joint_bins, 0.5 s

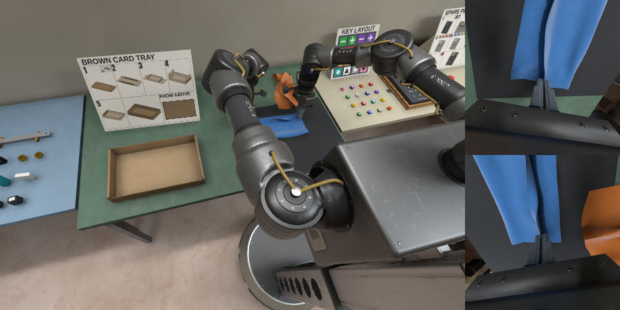R joints 88 -2 -127 56 -66 32 60, 550 -93 815, -27 -1 -96, 96 3 -27, 2. L joints 87 9 -122 63 -70 27 56, 542 169 816, -31 -1 -95, -95 -3 31, 2. Torso joints 744. Base. Camera -11 393 1606, 46 -15 -88, -22 -97 4

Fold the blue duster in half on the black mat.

127 127 126 122 126 132 127 1 127 122 123 116 129 134 120 3 128 128 128 128
